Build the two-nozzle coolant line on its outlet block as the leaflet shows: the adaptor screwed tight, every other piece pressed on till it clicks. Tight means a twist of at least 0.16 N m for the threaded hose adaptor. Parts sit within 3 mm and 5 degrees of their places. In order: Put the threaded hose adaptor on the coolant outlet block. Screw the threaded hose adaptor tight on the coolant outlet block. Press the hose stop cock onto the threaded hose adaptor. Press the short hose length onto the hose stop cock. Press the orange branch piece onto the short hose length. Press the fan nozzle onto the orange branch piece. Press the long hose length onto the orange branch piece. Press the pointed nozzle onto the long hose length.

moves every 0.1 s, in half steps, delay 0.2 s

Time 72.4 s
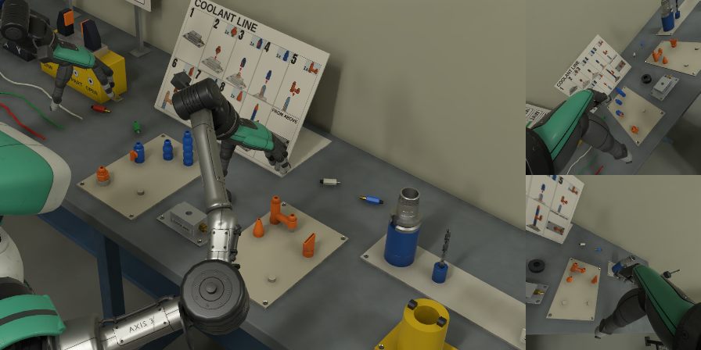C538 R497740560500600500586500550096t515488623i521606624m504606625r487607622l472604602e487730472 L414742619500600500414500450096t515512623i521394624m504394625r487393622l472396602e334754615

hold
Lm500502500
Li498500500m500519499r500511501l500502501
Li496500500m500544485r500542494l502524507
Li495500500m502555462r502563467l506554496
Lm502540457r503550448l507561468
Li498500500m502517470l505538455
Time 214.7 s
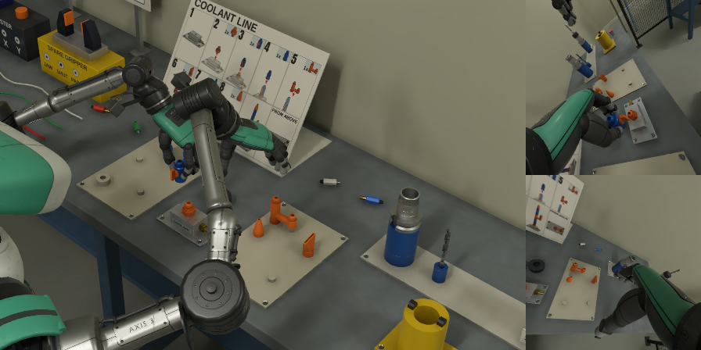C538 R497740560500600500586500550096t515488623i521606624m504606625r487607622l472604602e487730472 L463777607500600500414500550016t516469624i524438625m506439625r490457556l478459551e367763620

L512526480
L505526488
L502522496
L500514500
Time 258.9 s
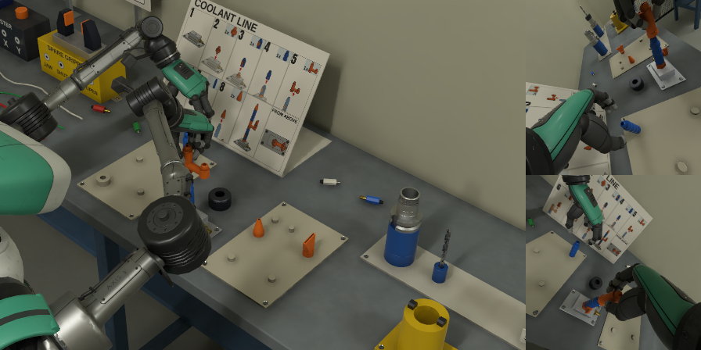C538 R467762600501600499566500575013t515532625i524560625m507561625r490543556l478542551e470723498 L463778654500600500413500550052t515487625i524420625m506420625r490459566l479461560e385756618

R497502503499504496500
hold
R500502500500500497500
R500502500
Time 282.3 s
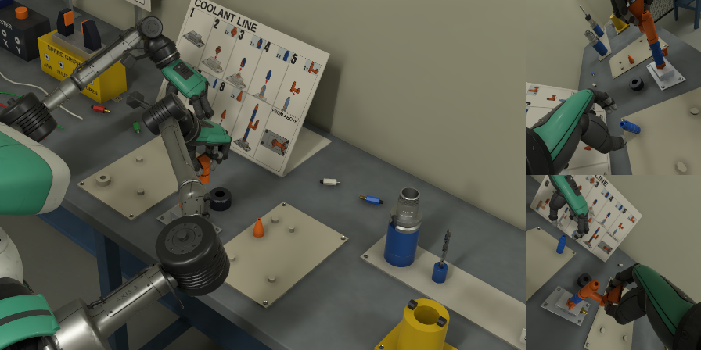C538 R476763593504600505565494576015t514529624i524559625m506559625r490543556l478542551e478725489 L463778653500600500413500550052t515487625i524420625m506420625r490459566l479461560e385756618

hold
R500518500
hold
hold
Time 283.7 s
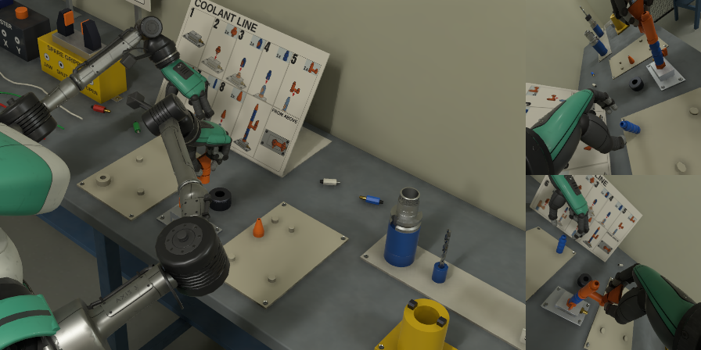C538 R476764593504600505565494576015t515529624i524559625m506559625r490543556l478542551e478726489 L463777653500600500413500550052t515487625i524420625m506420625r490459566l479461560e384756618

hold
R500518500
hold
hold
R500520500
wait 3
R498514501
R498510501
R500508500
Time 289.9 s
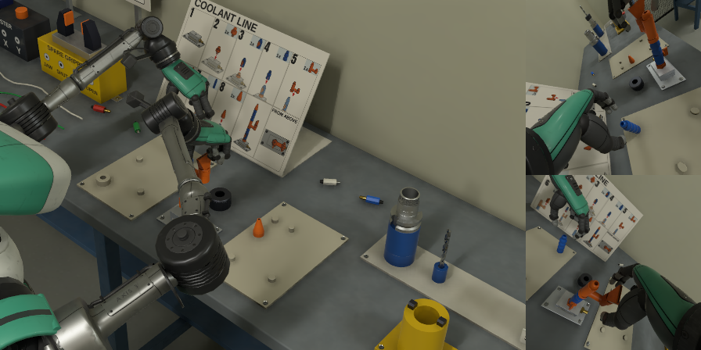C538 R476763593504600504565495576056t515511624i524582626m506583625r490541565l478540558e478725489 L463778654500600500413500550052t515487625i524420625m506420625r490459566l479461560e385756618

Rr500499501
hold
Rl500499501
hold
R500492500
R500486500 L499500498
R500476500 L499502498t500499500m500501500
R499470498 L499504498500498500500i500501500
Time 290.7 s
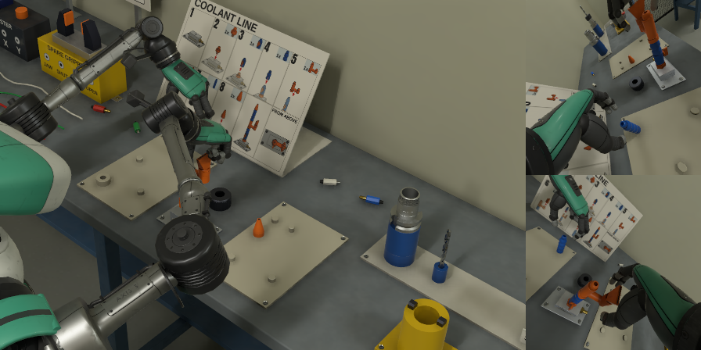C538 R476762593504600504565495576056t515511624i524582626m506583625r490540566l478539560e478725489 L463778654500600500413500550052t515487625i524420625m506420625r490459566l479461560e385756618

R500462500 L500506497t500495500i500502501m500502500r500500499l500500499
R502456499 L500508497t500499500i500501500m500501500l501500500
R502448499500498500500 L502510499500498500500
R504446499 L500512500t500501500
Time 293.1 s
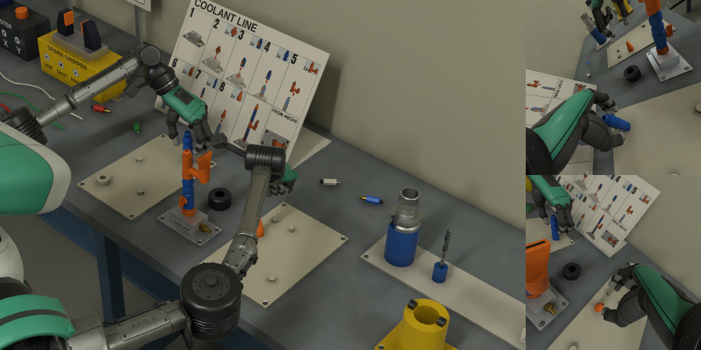C538 R504784593482598508542500591040t515520624i524574625m506575625r490540566l478539559e484746485 L463794653500600500409500542041t515481624i524426625m506425625r490459566l479461559e378765618

R500506500i500501500
Ri500501500m500501500
hold
hold
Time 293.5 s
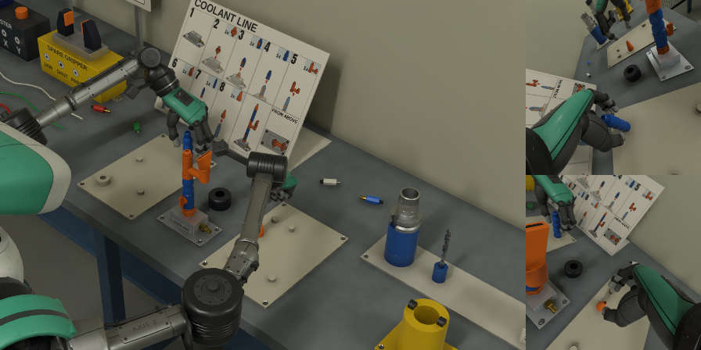C538 R504787593481598509541500591039t515520624i524574626m506574625r490540566l478539559e485749485 L463795653500600499409500542041t515481624i524426625m506425625r490459566l479461559e378765618

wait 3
L500502500i500499500
L498504501t500495499i500502500m500501500
Lt500498500
L500500500t500496500i500504500m500504500
Li500504500
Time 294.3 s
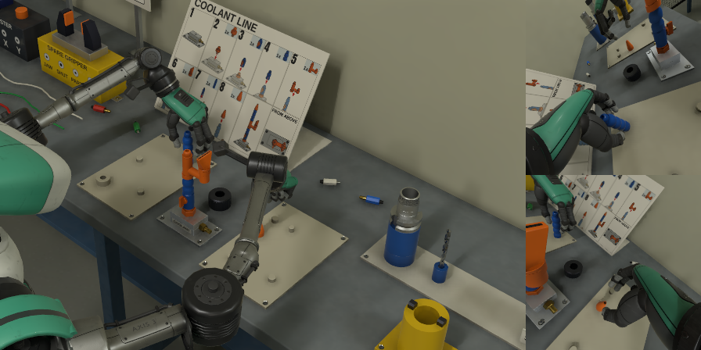C538 R504787593481598509541500591040t515519624i524575625m506574625r490540566l478539559e485749485 L463795653500600500409500542038t515479624i524426625m506425625r490459566l479461559e378765618

Lt500497500i500504500m500504500
Lt500497500i500504500m500504500
Lt500497500i500504500
Lt500497500i500504500m500504500
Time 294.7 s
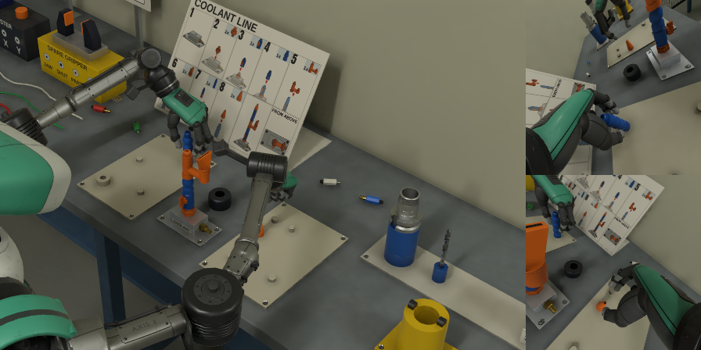C538 R504787593481598509541500591040t515519624i524575625m506574625r490540566l478539559e485749485 L463795653500600500409500542029t515476624i524432625m506430625r490459566l479461559e378765618

R499500498 Lt500497500i500504500m500504500
Lt500496500i500504500
Li500504500m500504500
Lt499496500i500504500m500504500
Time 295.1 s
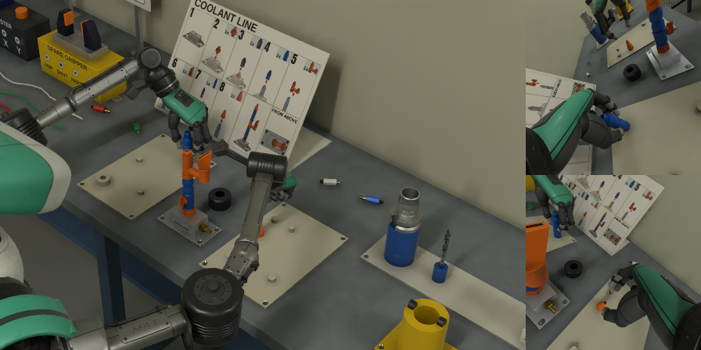C538 R504787593481598509541500591040t515519624i524575625m506574625r490540566l478539559e485749485 L463795653500600499409500542021t516472624i524437625m506435625r490459566l479461559e378765618

Lt500501500i500499500m500504501
Lt500499500i500501500m500499500
Lt501492498i499504499m500502499l500500499
Lt501486496i499507498m500504497r500500497l500500497
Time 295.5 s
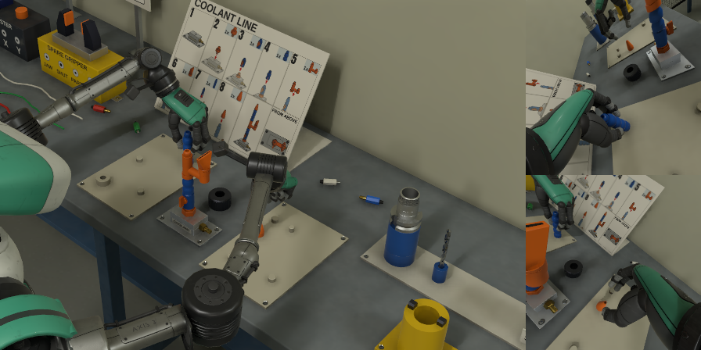C538 R504787593481598509541500591040t515519624i524575625m506574625r490540566l478539559e485749485 L463795653500600499409500542019t515472625i524438625m506438626r490459566l479461559e378765618

Lt501489497i499505498m500504498
Lt501489497i499506498m500505498r500500497l501500497
Lt501489497i499507498r500500497l501499497
hold
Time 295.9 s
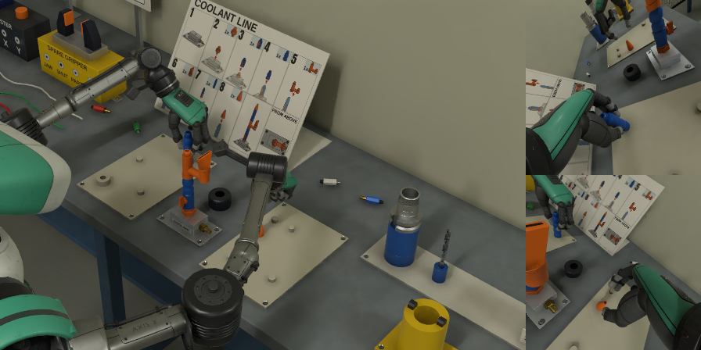C538 R504787593481598509541500591040t515519624i524575625m506574625r490540566l478539559e485749485 L463795653500600499409500542017t515470624i524438625m506438625r490460563l479461557e378765618

Lt501488497r500500497l500500498
Li498507498r500500497l500500498
hold
Lt501487496m500505498r500499498l500499498
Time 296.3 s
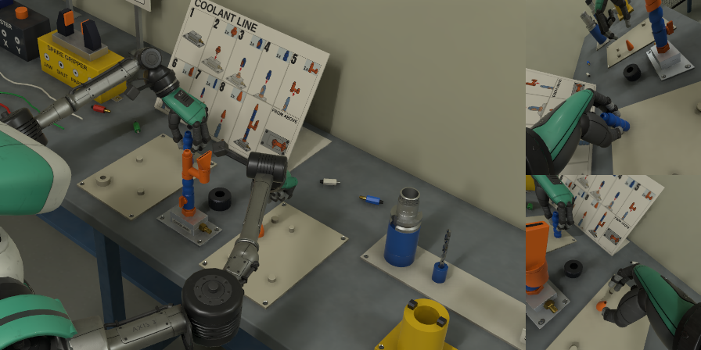C538 R504787593481598509541500591040t515519624i524575625m506574625r490540566l478539559e485749485 L463795653500600499409500542016t515470624i524439625m506438625r490460560l479461554e378765618

Lm500506498
Lt502486496r499499498l500499499
L499494498i499508498r499499499l500499499
L499490498i499508497
L500482500r500498499l500499500
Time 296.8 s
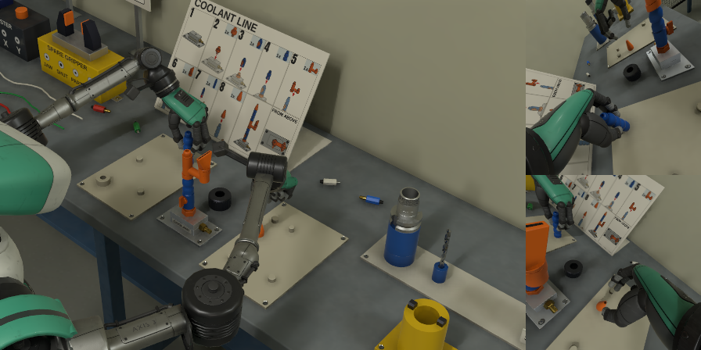C538 R504787593481598509541500591040t515519624i524575625m506574625r490540566l478539559e485749485 L463795653500600499409500542016t515469624i524438626m506438625r490459557l479459551e378765618

L500476500t502485495i498509497m499507497
L499468498
L499462498
L499454498
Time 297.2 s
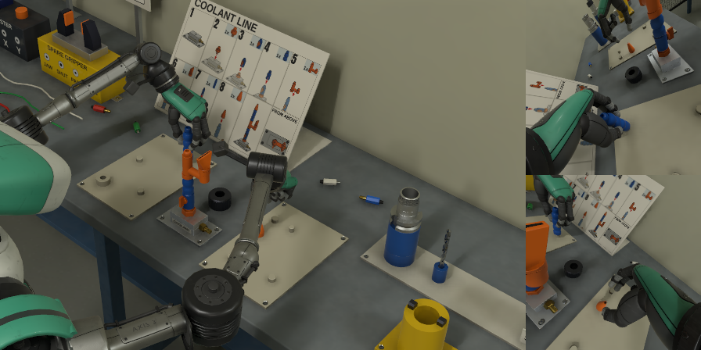C538 R504787593481598509541500591040t515519624i524575625m506574625r490540566l478539559e485749485 L463791653500600499409500542016t515469624i524439625m506438625r490457556l478458551e379764618

L500448500
L500442500
L502438499
L500434497501498502500
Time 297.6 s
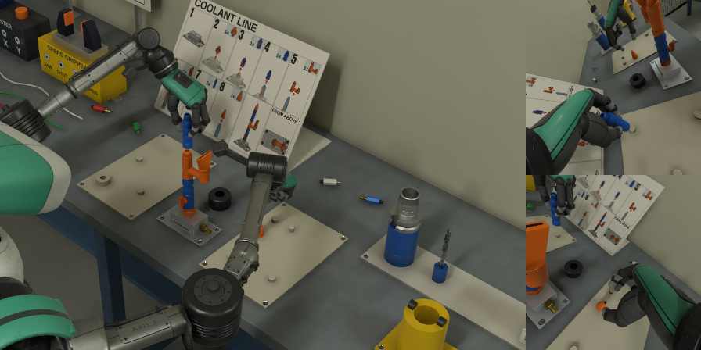C538 R504787593481598509541500591040t515519624i524575625m506574625r490540566l478539559e485749485 L463781653500600499409500542016t515469624i524439625m506438625r490457556l478458551e380761618

L499430498
L499426498500496500500
L499424496500496500500e513456497
L501422492500496500500
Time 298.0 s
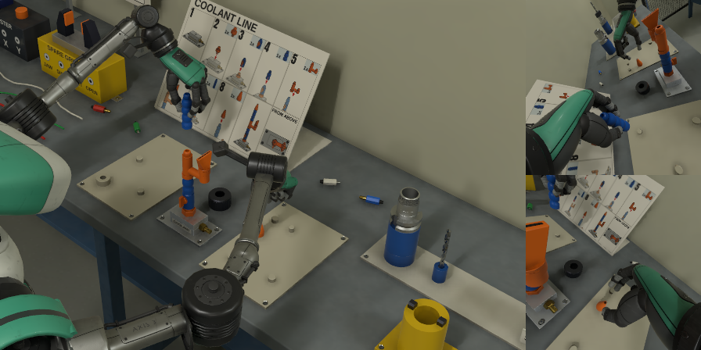C538 R504787593481598509541500591040t515519624i524575625m506574625r490540566l478539559e485749485 L463767653500600500409500541016t515469624i524439625m506438625r490457556l478458551e384754618

L503422487500494500500
L502426475500494500500
L502432462501496502500
L503442448500496500500
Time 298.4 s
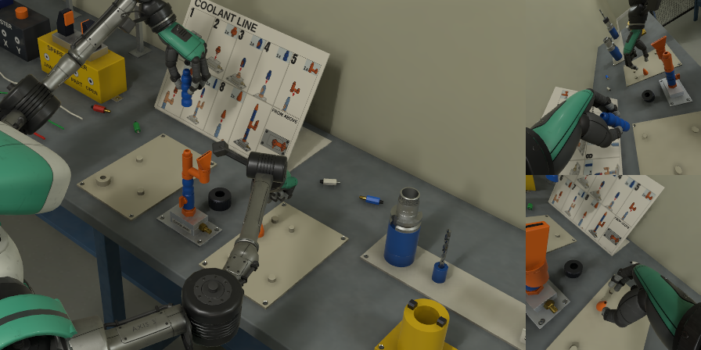C538 R504787593481598509541500591040t515519624i524575625m506574625r490540566l478539559e485749485 L463751651500600500407500537016t515469624i524439625m506438625r490457556l478458551e387745617

L505452434500494500500
L505466428500494500500
L505476425500496500500
L505484425500496500500e488510505
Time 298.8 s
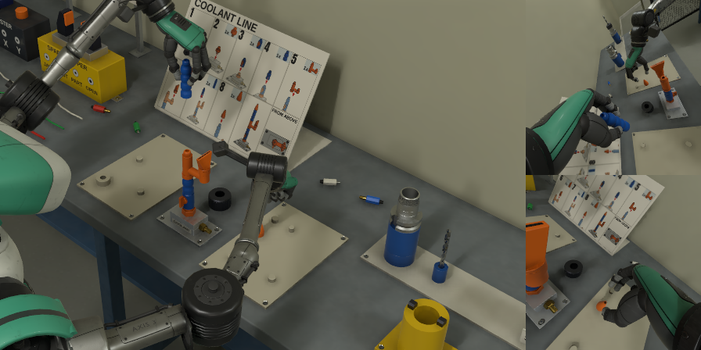C538 R504787593481598509541500591040t515519624i524575625m506574625r490540566l478539559e485749485 L464740639500600500406500534016t515469624i524439625m506438625r490457556l478458551e387743617

L507488424498496501500e491510502
L507492427497496500500e496510501
L506498430497496500500e498510501
L506502432500496500500
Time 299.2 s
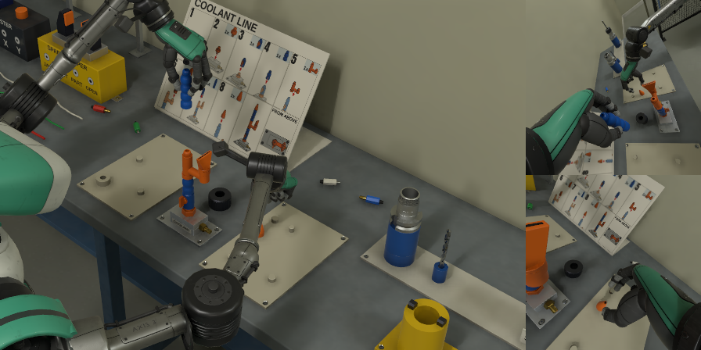C538 R504787593481598509541500591040t515519624i524575625m506574625r490540566l478539559e485749485 L466737621500600500405500531016t515469624i524439625m506438625r490457556l478458551e385746618

L507506437500496500500
L505506441
L503510448497498500500
L503516456498496501500
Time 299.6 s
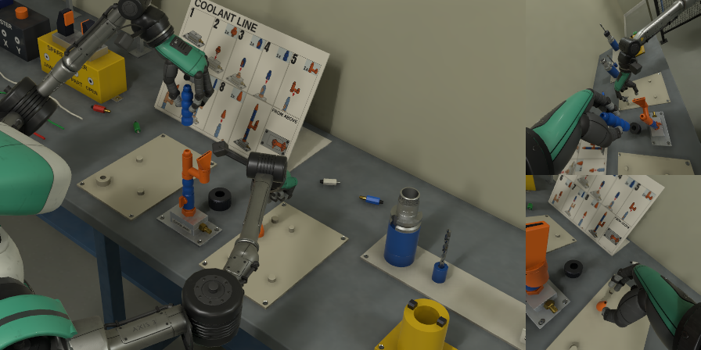C538 R504787593481598509541500591040t515519624i524575625m506574625r490540566l478539559e485749485 L467738609500600501404500528016t515469624i524439625m506438625r490457556l478458551e385747618

L503520466t501485496
L500524479500498500500
L499522490
L499516496
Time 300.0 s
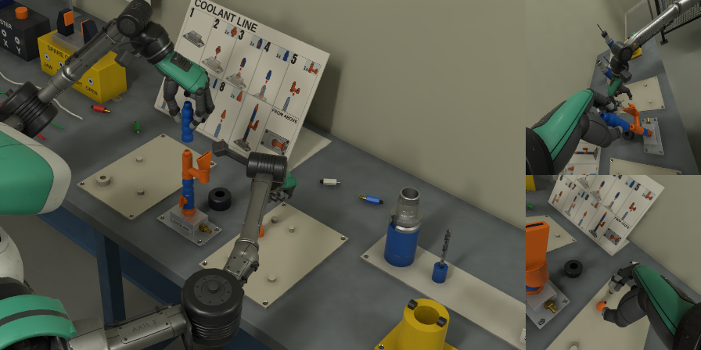C538 R504787593481598509541500591040t515519624i524575625m506574625r490540566l478539559e485749485 L468741601499600500404499526016t515469624i524439625m506438625r490457556l478458551e385750618

L499510498
hold
hold
L500500500
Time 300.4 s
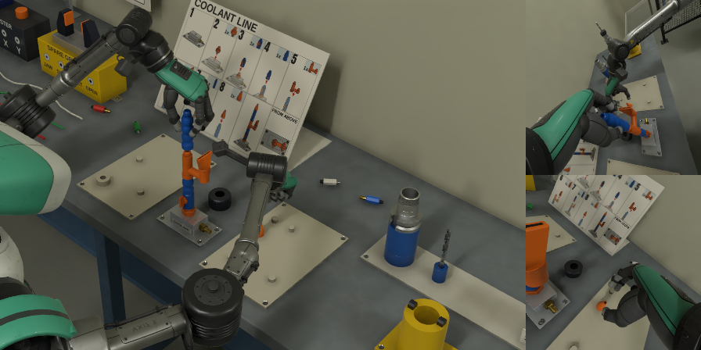C538 R504787593481598509541500591040t515519624i524575625m506574625r490540566l478539559e485749485 L467745600499600500403499526016t515469624i524439625m506438625r490457556l478458551e384752618

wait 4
L497500500499500498500t502482494i498511496m500508497
Lt502481493
L496502501497500497500t502480493i498512496m500509496
L497502500497500497500
L497502500497500497500
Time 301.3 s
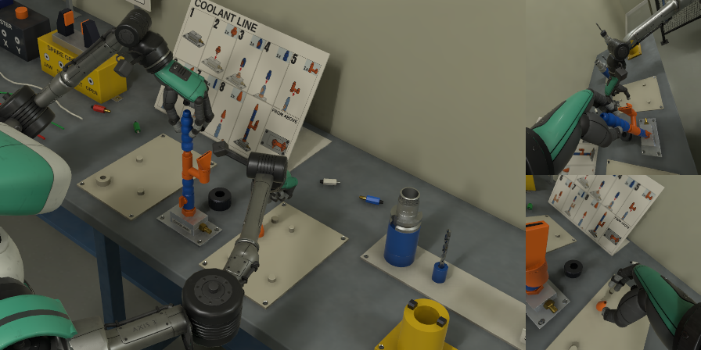C538 R504787593481598509541500591040t515519624i524575625m506574625r490540566l478539559e485749485 L467745600500600499403500526015t515469624i524439625m506438625r490457556l478458551e383752619

L498504501
hold
L500504500
hold
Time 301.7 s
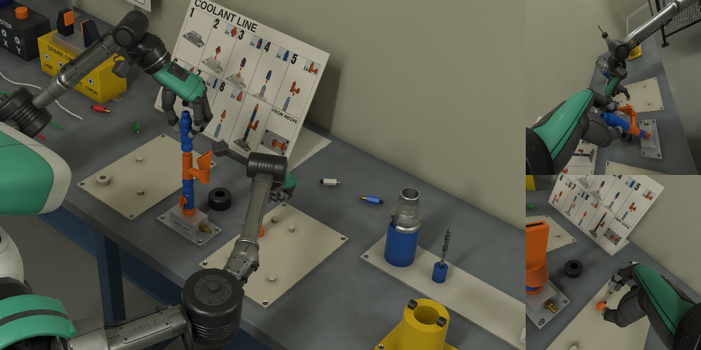C538 R504787593481598509541500591040t515519624i524575625m506574625r490540566l478539559e485749485 L467746600502600498403503526015t515469624i524439625m506438624r490457556l478458551e382754619

L499504498
hold
L499502498
L500502500
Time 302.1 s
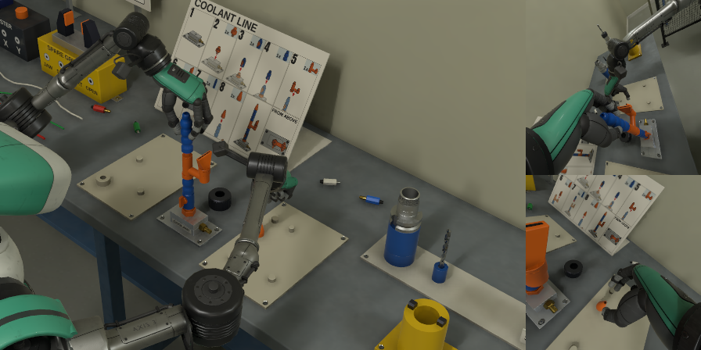C538 R504787593481598509541500591040t515519624i524575625m506574625r490540566l478539559e485749485 L467747600502600498403502526015t515469624i524439625m506438624r490457556l478458551e381754619

hold
L498502501
hold
L499502498
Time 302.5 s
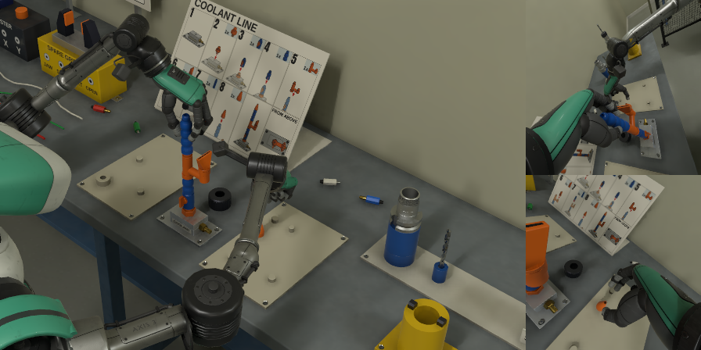C538 R504787593481598509541500591040t515519624i524575625m506574625r490540566l478539559e485749485 L467747600502600498403502526015t515469624i524439625m506438624r490457556l478458551e381755619

L499504498
hold
L500502500
L500502500
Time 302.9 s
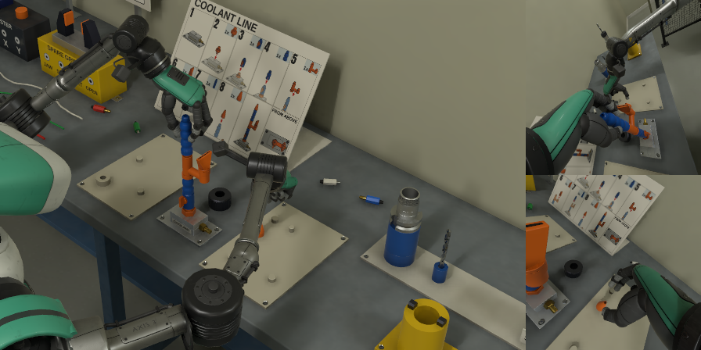C538 R504787593481598509541500591040t515519624i524575625m506574625r490540566l478539559e485749485 L467748600502600498403502526015t515469624i524439625m506438624r490457556l478458551e380755619

hold
L499502498
L499502498
L500502497
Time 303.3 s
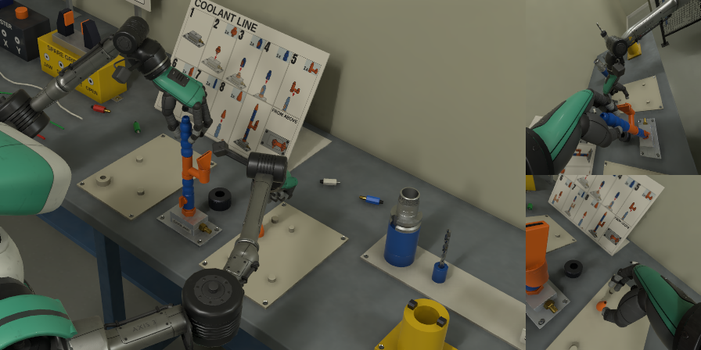C538 R504787593481598509541500591040t515519624i524575625m506574625r490540566l478539559e485749485 L467749600502600498403502526015t515469624i524439625m506438624r490457556l478458551e380755619

L502504499
L500506500
L500506500
L500506500
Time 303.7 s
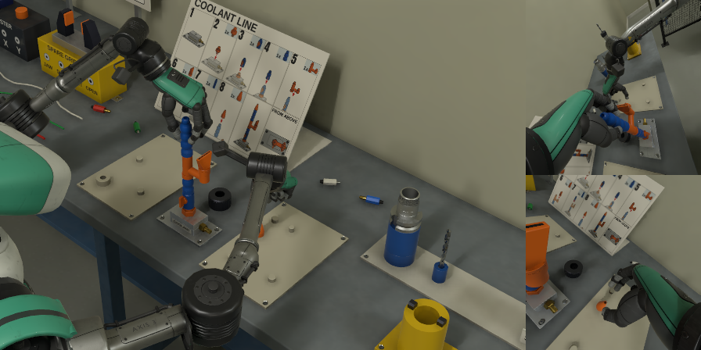C538 R504787593481598509541500591040t515519624i524575625m506574625r490540566l478539559e485749485 L467749600502600498403503526015t515469624i524439625m506439624r490457556l478458551e380755619

L500506500
L500508500
L500510500
hold
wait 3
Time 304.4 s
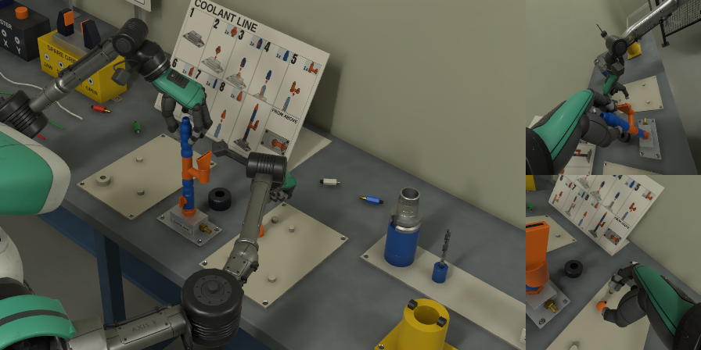C538 R504787593481598509541500591040t515519624i524575625m506574625r490540566l478539559e485749485 L467749600503600498403503526015t515469624i524439625m506439624r490457556l478458551e380756619

L500506500
L501504502
L501500502
L500498500
L500496500
L500494500
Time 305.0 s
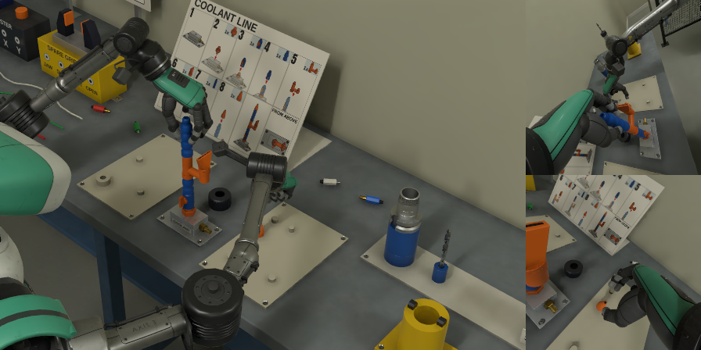C538 R504787593481598509541500591040t515519624i524575625m506574625r490540566l478539559e485749485 L467749600502600498403502526015t515469624i524439625m506439624r490457556l478458551e380755619

L500492500
L499492498
L499492498
hold
hold
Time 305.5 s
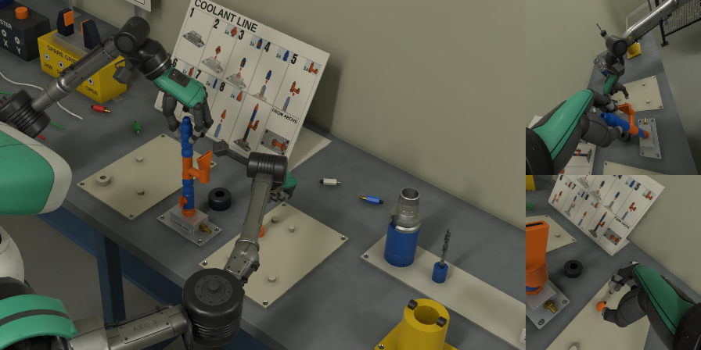C538 R504787593481598509541500591040t515519624i524575625m506574625r490540566l478539559e485749485 L467749600502600498403502526015t515469624i524439625m506438625r490457556l478458551e380755619

hold
hold
L499498498
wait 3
L499498498
hold
hold
Lt503480494i498513496
hold
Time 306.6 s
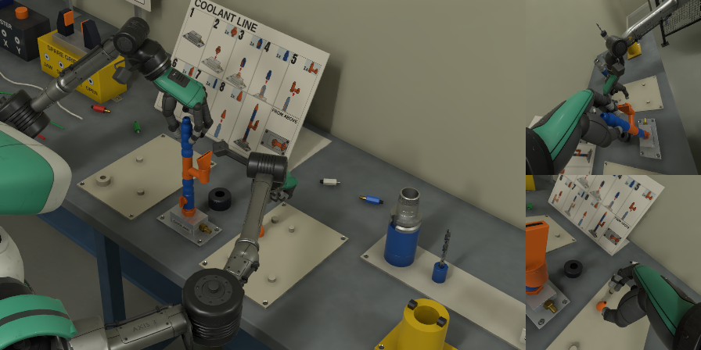C538 R504787593481598509541500591040t515519624i524575625m506574625r490540566l478539559e485749485 L467749600502600498403502526015t515469624i524439625m506438625r490457556l478458551e380755619

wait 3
Lt502484495i497510496m500507497
Lt501494499i499504499m500503499
Lt500501500i500499500m500499500
Lt500501500m500499500
Lt500501500i500498500m500498500
Lt500502500i500498500m500498500
Lt500505500i500494500m500495500r500501501l500500501
Lt500509499i500489499m500489500r500502503l501502503
Lt500509499i500489499r500501503l500501503
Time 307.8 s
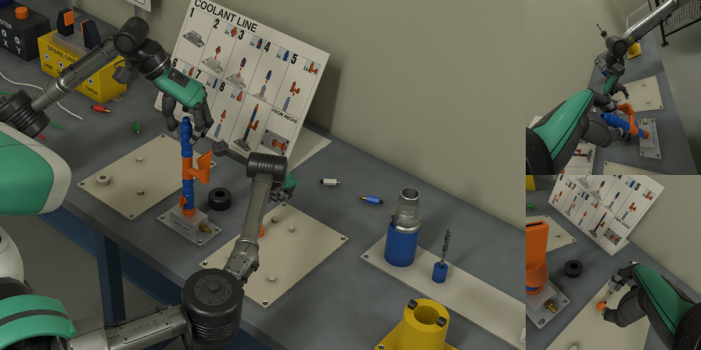C538 R504787593481598509541500591040t515519624i524575625m506574625r490540566l478539559e485749485 L467749600502600498403502526022t515472625i524436626m506435625r490457556l478458551e380755619

Lt500506500i499493500r500501506l501502505
Ll500500504
hold
Lr500500502l500500502
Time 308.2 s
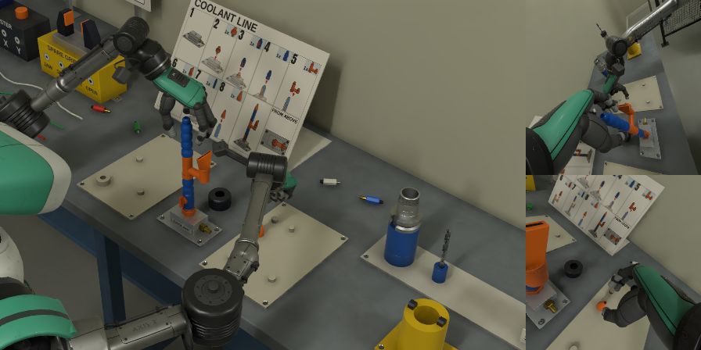C538 R504787593481598509541500591040t515519624i524575625m506574625r490540566l478539559e485749485 L467749600502600498403502526042t515482624i524424625m506425625r490459561l478460556e380755619

Lr500500502
hold
Ll501500501
Lr500501501
Ll500501501
R500498500 L500492500
L502482499
L502476499
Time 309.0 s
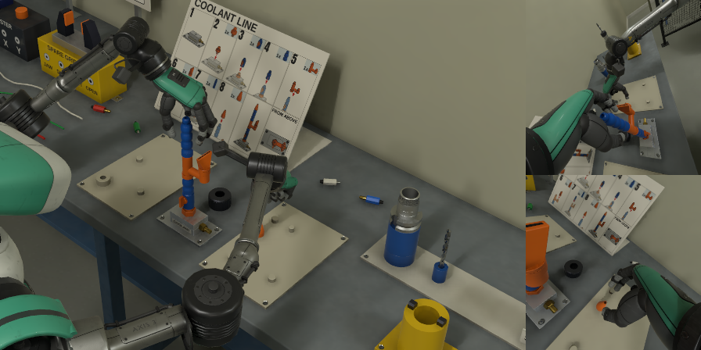C538 R504787593481598509541500591040t515519624i524575625m506574625r490540566l478539559e485749485 L467749600502600498403502526043t515482625i524424626m506425625r490460566l478461560e381755619

R500502500 L500472500
R500506500 L500464500
R502508499i500499500 L500456500
R502510499 L500448500
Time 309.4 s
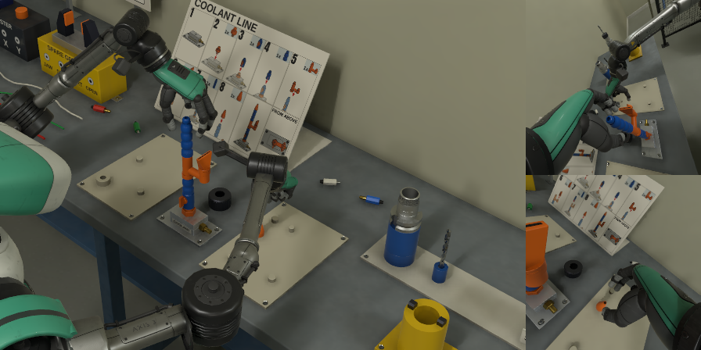C538 R504787593481598509541500591040t515519624i524575625m506574625r490540566l478539559e485749485 L467744600502600498403502526043t515482625i524424626m506425625r490460566l478461560e382753619

R500510500 L500442503
R500510500 L497450518
R498512501 L494462539500502500500
R500514503 L489476559500506500500
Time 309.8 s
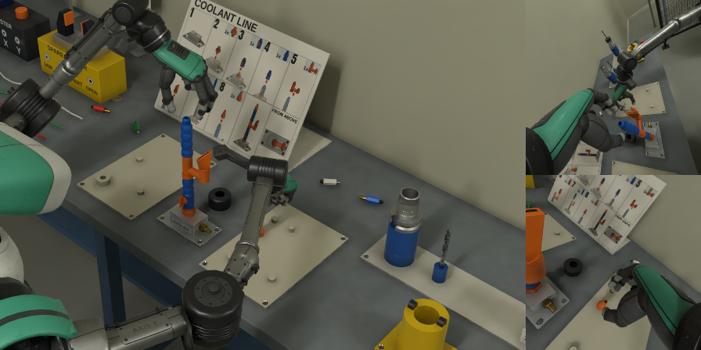C538 R505789593481598509541500591040t515519624i524574625m506574625r490540566l478539559e485750485 L467733601502600498403502526043t515482625i524424626m506425625r490460566l478461560e387747617

R500514503 L487490571501506502500
R500514500 L486496577501506502500
R499514498500502500500 L486498580503506500500
R499514498t500501500m500499500 L484500581
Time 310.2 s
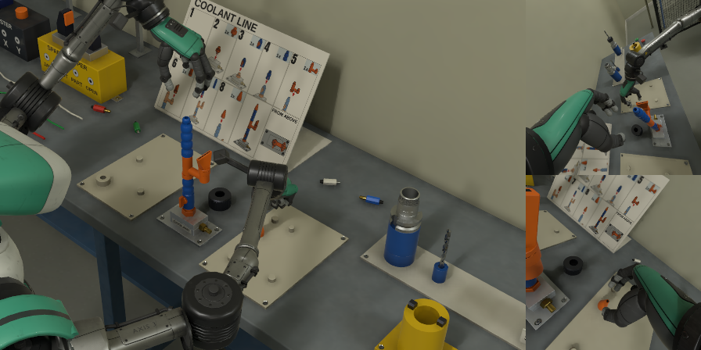C538 R505792594481598509541500591040t515519624i524574625m506574625r490540566l478539559e485751485 L465729614501600497404502529043t515482625i524424626m506425625r490460566l478461560e388743617

R500514500 L484504584501504502500
R500514500 L484508584501506502500
R499514498 L487512581503506500500
R499514498 L488520576503506500500
